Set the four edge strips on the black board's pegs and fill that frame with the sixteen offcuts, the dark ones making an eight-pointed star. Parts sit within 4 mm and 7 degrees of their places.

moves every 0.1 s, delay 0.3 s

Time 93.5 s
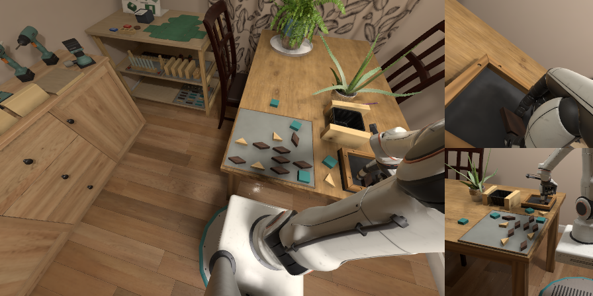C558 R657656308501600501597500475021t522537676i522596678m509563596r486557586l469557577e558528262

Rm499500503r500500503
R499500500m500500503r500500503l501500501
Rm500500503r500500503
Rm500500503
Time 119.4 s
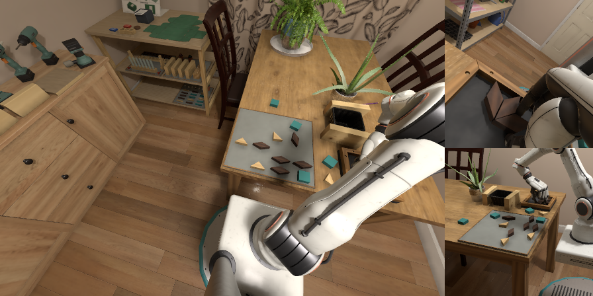C558 R652656316502600497472498404021t521537676i522597678m509563599r486558588l469555580e586546289

R466480508501505501500t500498500i499501500
R455489511501506501500m500500502l500500502
R449495512501507501500m500499502
R447498513501507501500
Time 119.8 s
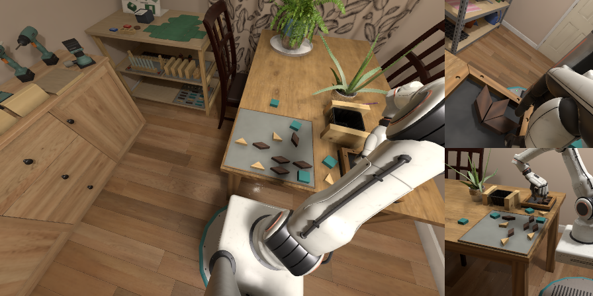C558 R647648318501600498470498405022t521537676i522597678m509563603r486557593l470555583e583543288

R445497514501507501500
R444497515501507502500
R446498515500507502500
R445499514500507502500
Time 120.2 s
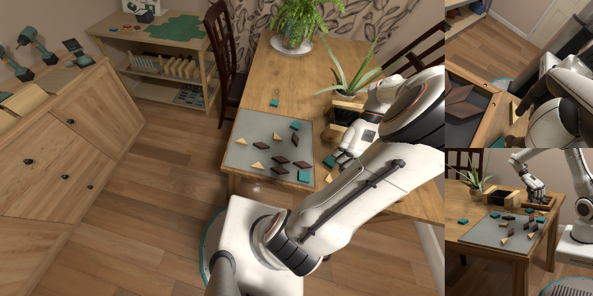C558 R628646323501600499461500408023t521535676i521598678m509562605r486557594l469555584e574538285

R445499513501507501500
R445499513501507501500
R445499514500507502500
R448500513500506502500
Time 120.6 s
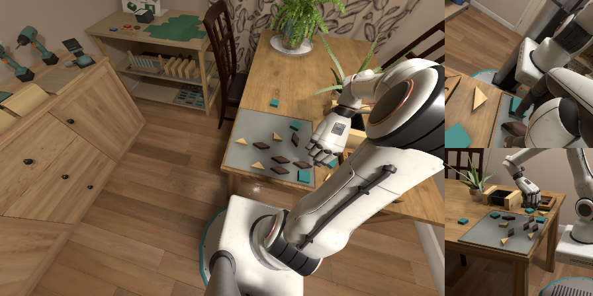C558 R602645330501600499451500413023t521535676i521598678m509562605r486557594l469555584e566535283

R451503512501506502500
R462507510501505502500
R473509507501504502500
R487506503
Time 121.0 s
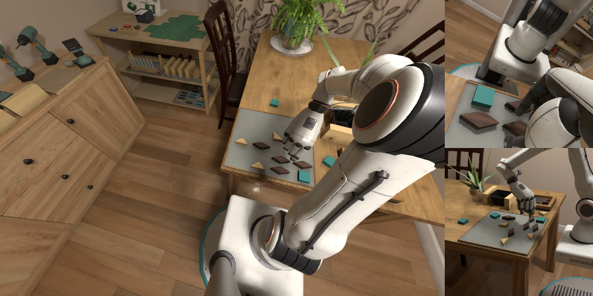C558 R579645336502600499443500418023t521535676i521598678m509562605r486557594l469555584e559533283

hold
hold
hold
hold
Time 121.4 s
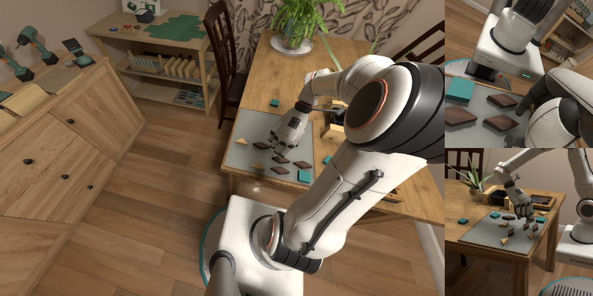C558 R569648339501600499439500420023t521535676i521598678m509562605r486557594l469555584e556533284

hold
hold
R501500499
hold
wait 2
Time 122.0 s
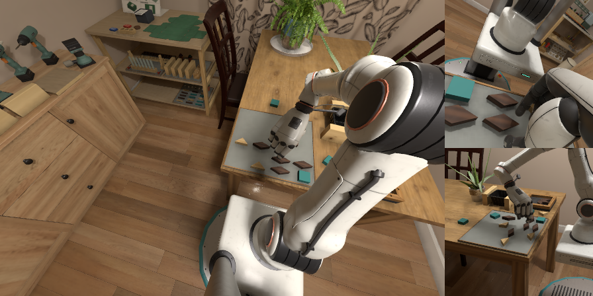C558 R569648339500600500439500420023t521535676i521598678m509562605r486557594l469555584e556533283

R501503495500501500500
R501508490
R501512489
R501514492
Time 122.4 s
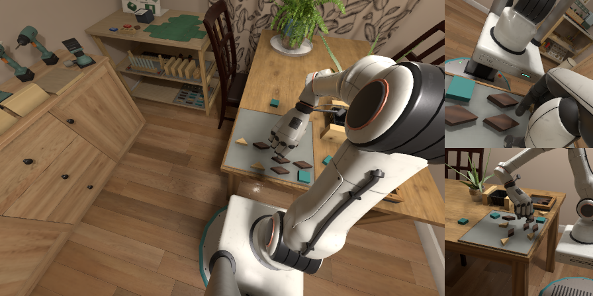C558 R569648339500600500439500421023t521535676i521598678m509562605r486557594l469555584e557533283

R501514495
R501512497
R500510499
R500507500
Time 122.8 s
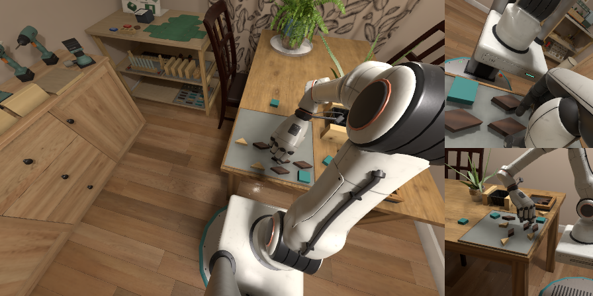C558 R570653335500600500439500421023t521535676i521598678m509562605r486557594l469555584e557533283

R500504500
hold
hold
R500499499t500502500i500498500
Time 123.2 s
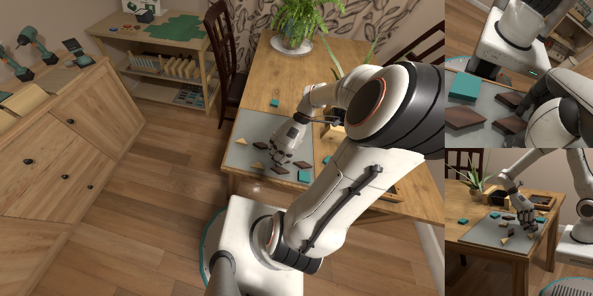C558 R570658335500600500439500421023t521535676i521598678m509562605r486557594l469555584e558534285

Rt500504500i500495500
hold
Rt500503500i500495500
Rt500503500i500495500
Ri500495500
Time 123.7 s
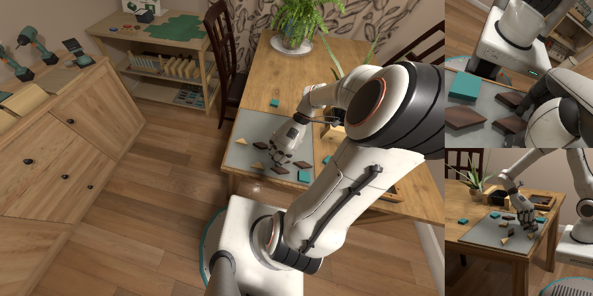C558 R570658335500600500439500421021t521537676i522596678m509562605r486557594l469555584e558534286

R500498499t500499500i500498499
R501494499t501506499i501493498m500500498r500500498l501501499
R501487499t501514497i502487496m500500495r500500496l501501496
R500478500t501519495i502483495r500500496
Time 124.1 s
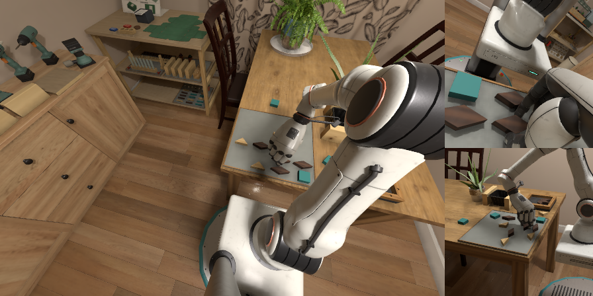C558 R570658335500600500439500421016t521540676i522592679m509562605r486557594l469555584e558534286

R500473501m500500495r500500496l501501496
R500482500t502518495i503483495m500500496r500500496l501501497
R500494500m500500496r500501496l501501497
Rm500500496r500501496l500501497
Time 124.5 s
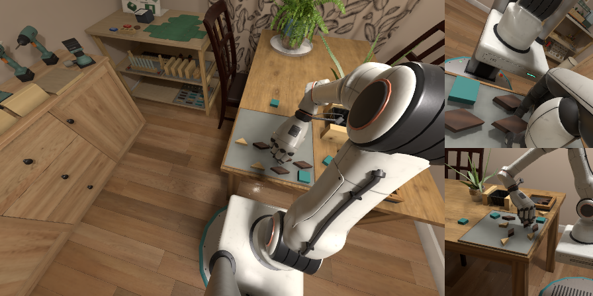C558 R570653335500600500439500421014t521541676i522590678m509562601r486557591l470556581e557533283

Ri502482495m500500496r500501496l500501497
R501499499500501500500m500500496r500501496l500501497
R510495498500502500500m500500496r500501496l500501497
R521491497500503500500
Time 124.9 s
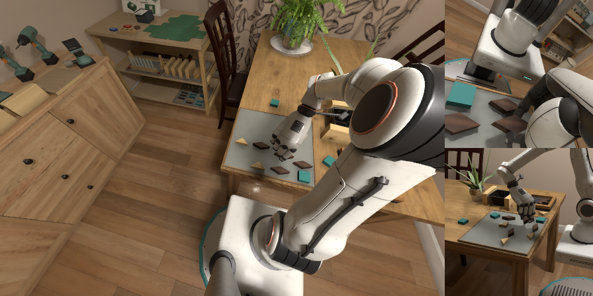C558 R570648335500600500439500421013t521541676i523590678m509562595r486558586l470558577e556532281

R533492495500505500500m500502498r499502498
R543495494500506500500
R550497494500506500500
R551499493499506499500
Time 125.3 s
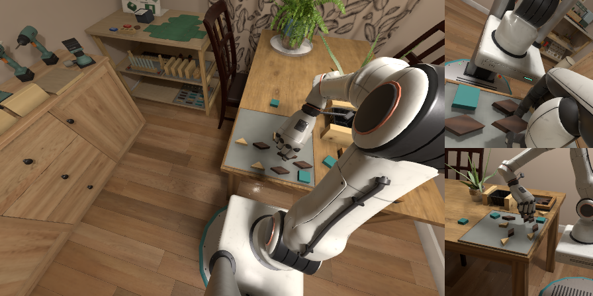C558 R574646335500600500437500423013t521541676i522590678m509562590r486559581l469559573e557532280

R551500492499507499500
R552499493500507499500
R552498493500507499500
R552498493500507498500
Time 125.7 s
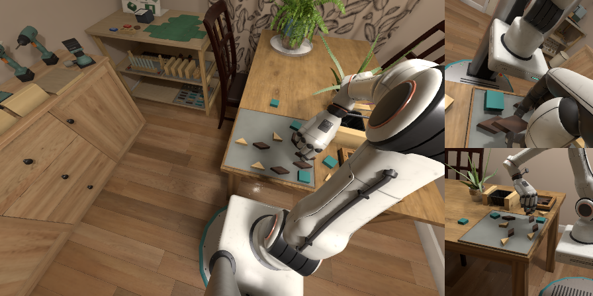C558 R592645333499600500431500428014t521541676i522590678m509564589r485560580l469559573e565534282

R550499494500506498500
R552499494500506498500
R552499494500507498500
R550500494500507498500
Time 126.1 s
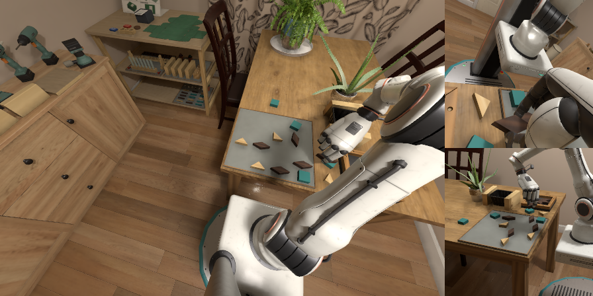C558 R617644329499600500422499437014t521541676i522590678m509564589r485560580l469559573e576539285

R547501496499506497500
R544502497500506497500
R534507498500504498500
R523511498500503498500
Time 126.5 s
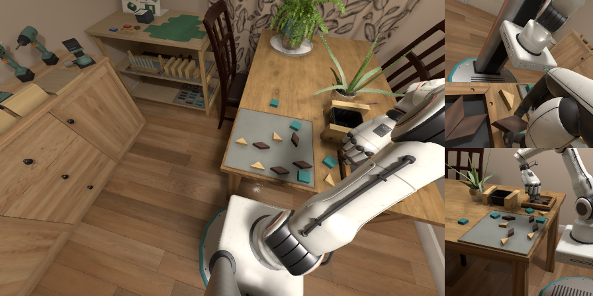C558 R637644327499600500417499445014t521541676i522590678m509564589r485560580l469559573e589546288

R511508499
hold
hold
hold
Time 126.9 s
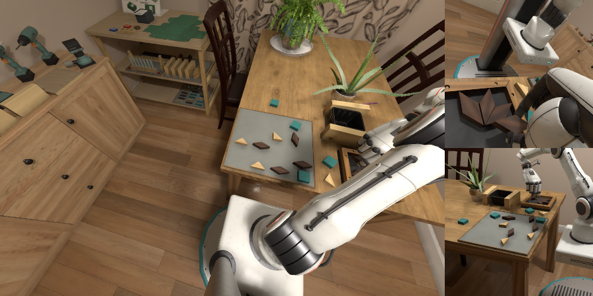C558 R654647325500600499412500452014t521541676i522590678m509564589r485560580l469559573e599555290

hold
hold
R498499500
R498498500
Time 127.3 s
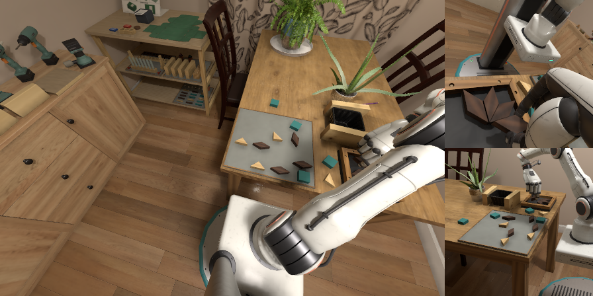C558 R656648325502600499412501452014t521541676i522590678m509564589r485560580l469559573e599556290

R498498500
hold
hold
hold
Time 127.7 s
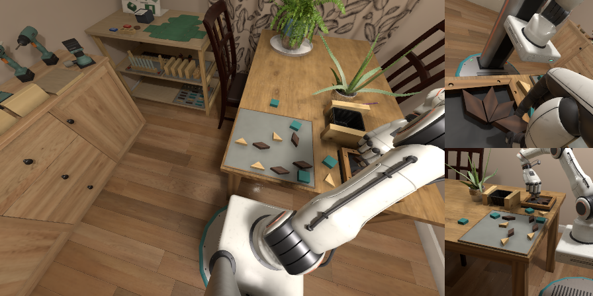C558 R655648326502600499412501452014t521541676i522590678m509564589r485560580l469559573e599555290

R501504499500499501500
R503509498
R502511498
R500510499
R499510499
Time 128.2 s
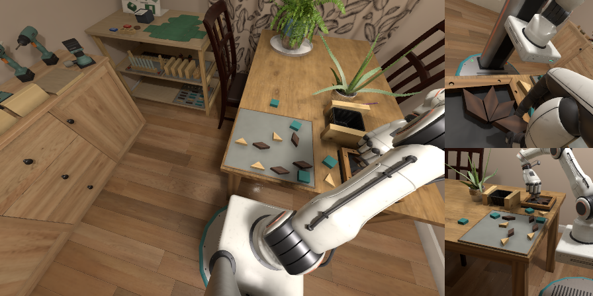C558 R656649326501600499413500451014t521541676i522590678m509564589r485560580l469559573e600556290

R498509498
R497506497
R496503496
R497501497t503518495i502483495r500501499l500500499
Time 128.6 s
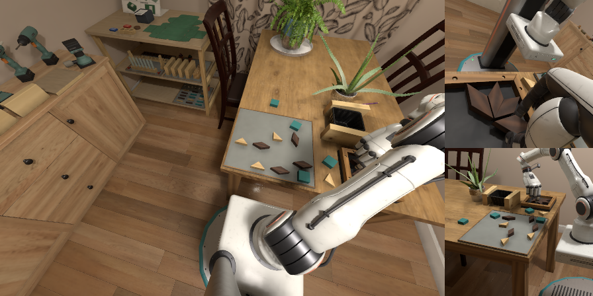C558 R656654325501600499413500451014t521541676i522590678m509564589r485560580l469559573e601558291

R497500498t502513497i501487497
Rt501504499i501496499r500500499l501500500
Rt499500500i501500500r500499501l500500501
Rt499499500i500501500
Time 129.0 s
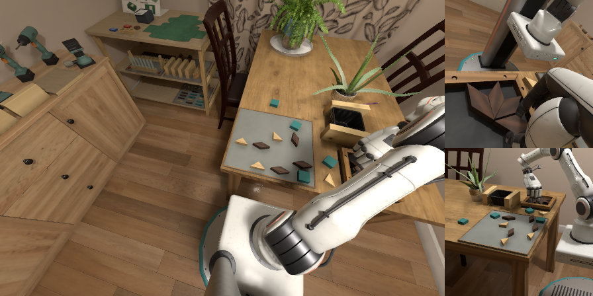C558 R655656324501600499413501451014t522541676i522590678m509564589r486561580l469559572e601557290

Rt500498500i500502500
Rt500498500i500502500l501500500
Rt500497500i500503500
Rt500499500
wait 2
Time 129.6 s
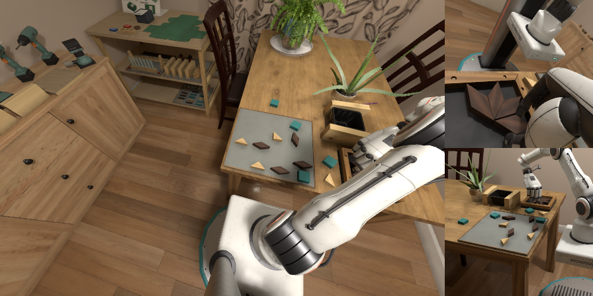C558 R655656324501600499413500451020t521538676i522594678m509564589r486560581l468559573e601557290

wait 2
R499488499
R497478499500499501500
R483474499500493501500i500501500m500498506r500499503l500500503
R467478499500486500500t500498500i500502500m500497510r500496505l501497507
R454485500500482500500m500498511r500498508l501498504
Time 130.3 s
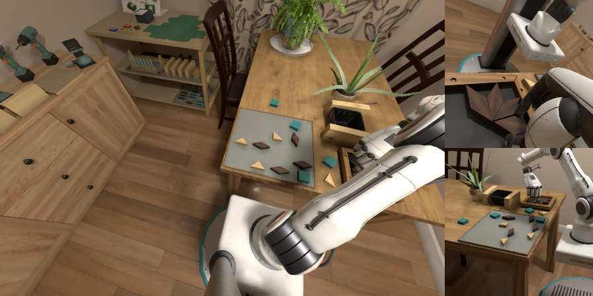C558 R655653324501600499413500451021t521537676i522595678m509564589r486560581l469559573e600556290

R450492500500482501500i499501500l501498506
R448496500499481501500m499501505r500499504l501499506
R448498498499481501500m499500503r500500503l501498504
R445499498499481501500m500501503r500500503l501500502
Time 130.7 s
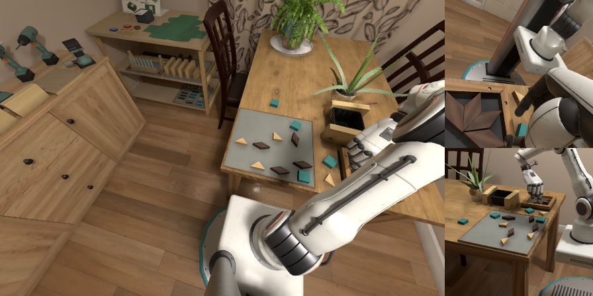C558 R643646324501600501423501437022t521536676i522597678m509561599r486557586l469557578e589547288

R446499499499482501500
R445499499499481501500m500501501r500500502l500500501
R447499499499482502500
R446499499499482502500
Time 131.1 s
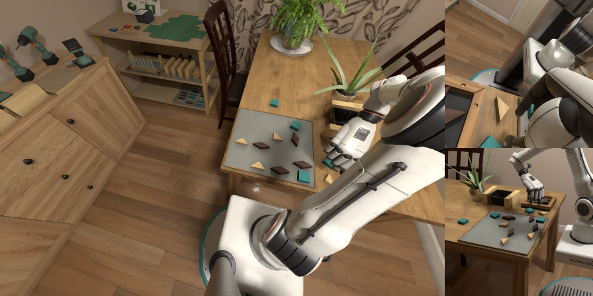C558 R618645324501600501447501415023t521535676i521598678m509562605r486557592l470555584e573537284

R446500499500482501500
R447500499500482501500
R448500500500481502500
R451501499500482502500
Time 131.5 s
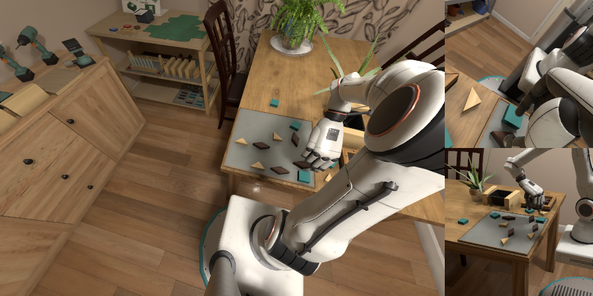C558 R598645324501600500469500405023t521535676i521598678m509562605r486557593l469555585e559531277

R454503498500483502500
R464507498499487501500
R475510499499491501500
R488508500500495502500
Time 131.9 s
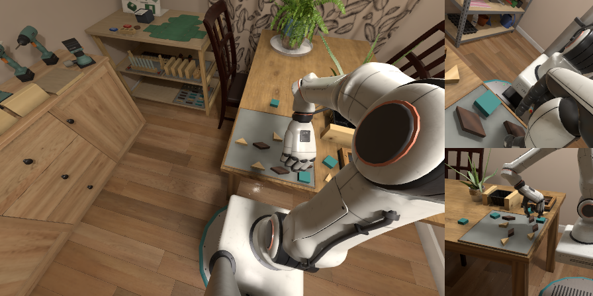C558 R573645324501600500500500400023t521535676i521598678m509562605r486557593l469555585e550529270

R496502500
R500499500
hold
hold
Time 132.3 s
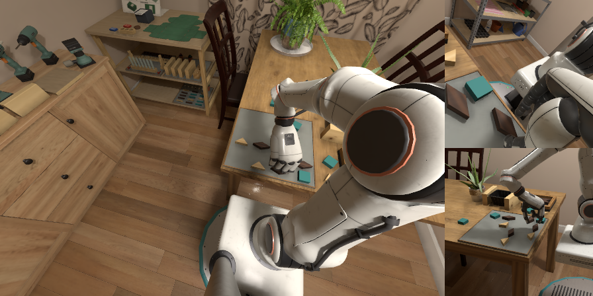C558 R564649324501600500513500401023t521535676i521598678m509562605r486557593l469555585e548529270

hold
R502500499
hold
hold
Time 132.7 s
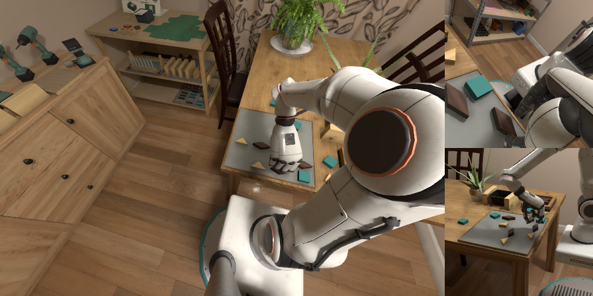C558 R564648324500600500512500401023t521535676i521598678m509562605r486557593l469555585e548528270

hold
R504504497
R507508494
R507511493
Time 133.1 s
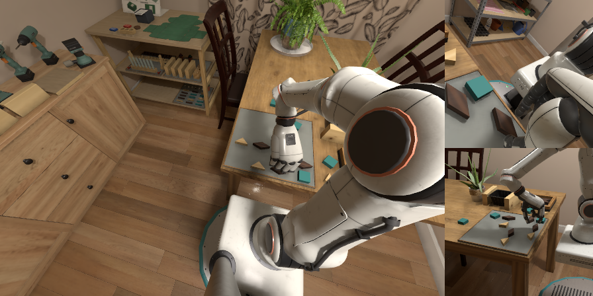C558 R564649324500600500512500401023t521535676i521598678m509562605r486557593l469555585e548528270

R506513494
R504513496
R502511499
R501509499
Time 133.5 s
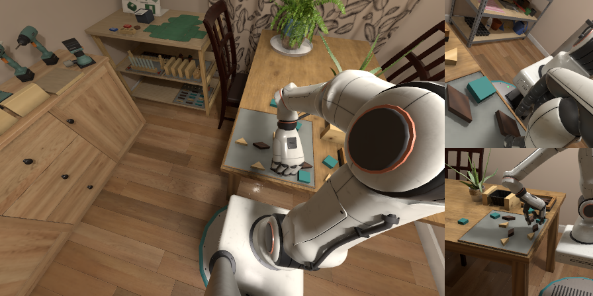C558 R566652322500600500512500401023t521535676i521598678m509562605r486557593l469555585e548529270

R500508499
R500504500
hold
hold
